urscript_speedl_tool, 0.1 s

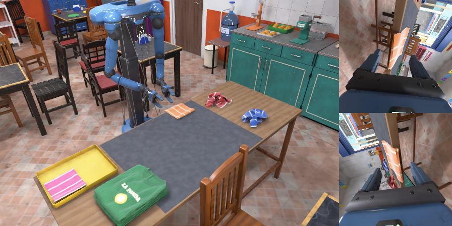R -110 1151 1869, 73 32 -60, -21 95 24, 80. L -15 1153 1948, 47 32 -82, 21 -95 -25, 80. Base. Camera 1981, -2 56 83, 100 3 0

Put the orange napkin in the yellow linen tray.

speedl(in_tool([0.001, 0.048, 0.030, 0.36, -0.01, -0.04]), a=5) # right
rq_move(40) # right
speedl(in_tool([0.007, -0.050, 0.029, -0.45, 0.04, 0.07]), a=5) # left
rq_move(39) # left
set_base([0.000, 0.000, 0.00])
